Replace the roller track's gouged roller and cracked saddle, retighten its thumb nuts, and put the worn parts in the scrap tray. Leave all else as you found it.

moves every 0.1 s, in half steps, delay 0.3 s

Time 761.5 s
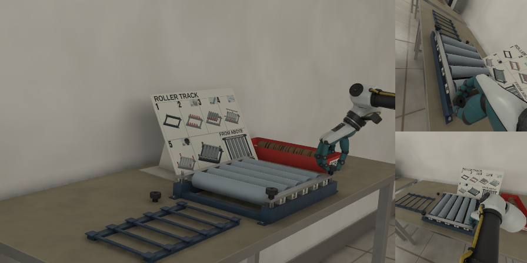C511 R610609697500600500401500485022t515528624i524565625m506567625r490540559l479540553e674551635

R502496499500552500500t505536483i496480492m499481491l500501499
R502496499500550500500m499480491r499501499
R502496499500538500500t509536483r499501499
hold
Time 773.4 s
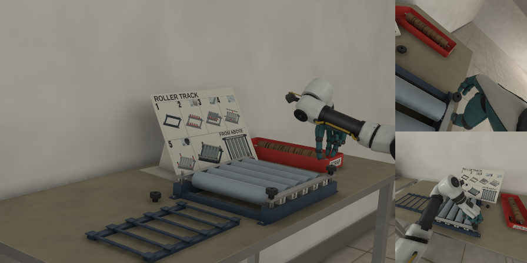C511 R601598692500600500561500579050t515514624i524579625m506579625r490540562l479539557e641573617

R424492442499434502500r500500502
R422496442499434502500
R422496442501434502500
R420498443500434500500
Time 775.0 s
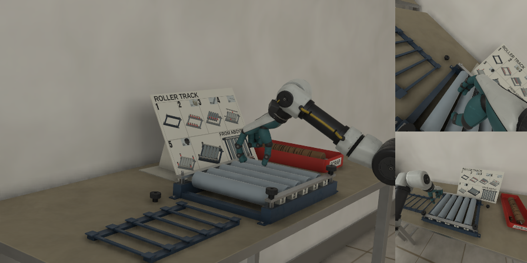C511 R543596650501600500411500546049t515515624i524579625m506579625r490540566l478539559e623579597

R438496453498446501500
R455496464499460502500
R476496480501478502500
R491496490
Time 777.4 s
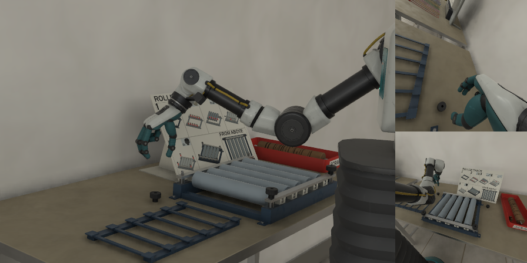C511 R477596659500600500406500465049t515515624i524579625m506579625r490540566l478539559e570568637

hold
hold
hold
hold
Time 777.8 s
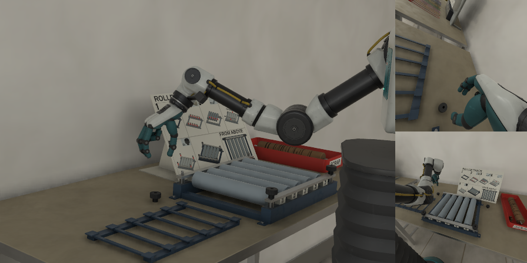C511 R478596658500600500406500465049t515515624i524579625m506579625r490540566l478539559e570567638

R500510494
R496528493
R497548495
R499556496
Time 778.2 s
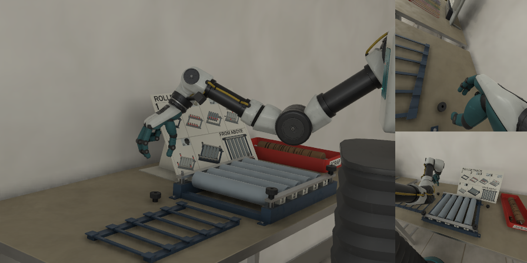C511 R478596658500600500406500465049t515515624i524579625m506579625r490540566l478539559e570567638

R501564498
R501566498
R501564498
R501562496
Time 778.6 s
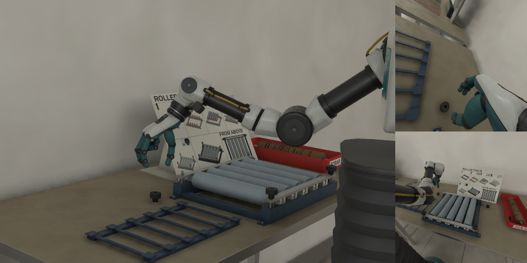C511 R477604658500600500406500465049t515515624i524579625m506579625r490540566l478539559e570568637

R501554496
R503544495
R501528498
R503520497
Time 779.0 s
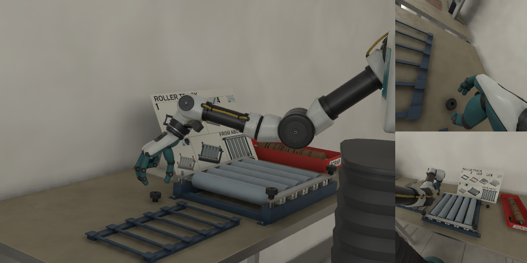C511 R477617658500600500406500465049t515515624i524579625m506579625r490540566l478539559e571569636

R501510498
hold
hold
R502496499
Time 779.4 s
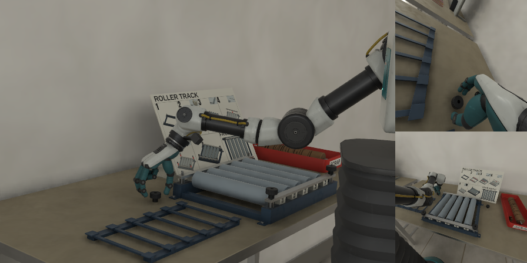C511 R477624658500600500406500465049t515515624i524579625m506579625r490540566l478539559e571569636

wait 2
Rt500505500i500495500m500495500
hold
Rm500495500
Rt500504500i500496500m500495500
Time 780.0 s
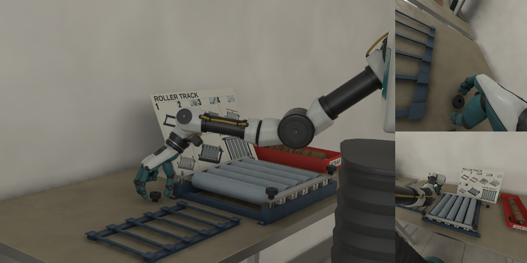C511 R477625658500600500406500465048t515515624i524578625m506579625r490540566l478539559e571569636

Ri500496500m500495500
Rt500503500i500496500m500495500
Rt500503500i500496500m500495500
Rt500503500i500496500m500495500
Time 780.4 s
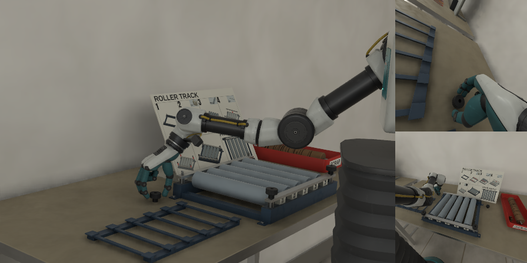C511 R477625658500600500406500465036t515521624i524572625m506571625r490540566l478539559e571569636

Rt500504500i500496500m500495500
Rt500499500i500496500m500499500
Ri500496500m500501500
Rt501510498i499497499m500495498r500500499l501500499
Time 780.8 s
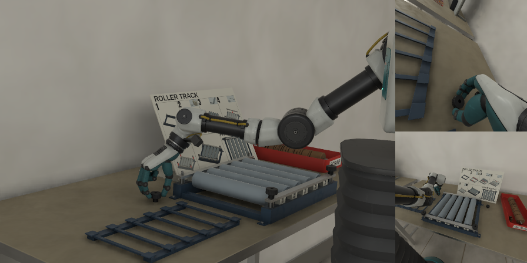C511 R477625658500600500406500465028t515523624i524567625m506566625r490540566l478539559e571569636

Rt502522495i499494498m499490496r500500497l501500497
Rt502519496i499495498m499492497
Rt501518496i499492498m500491497r500500497l501500497
R501494498t501518495i499491497m500490496r500500497l501501497
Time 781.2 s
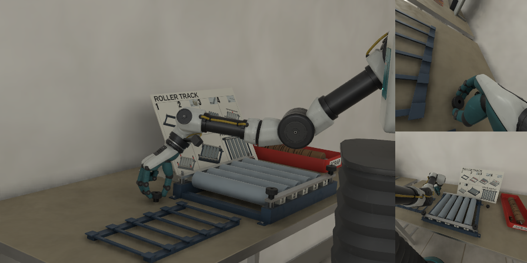C511 R477625658500600500406500465026t515524624i523565625m506565625r490540565l479539559e571569636

R501482498
R501468498r500500497l500500498
R501448498r500501497l500500498
R504436499500498500500
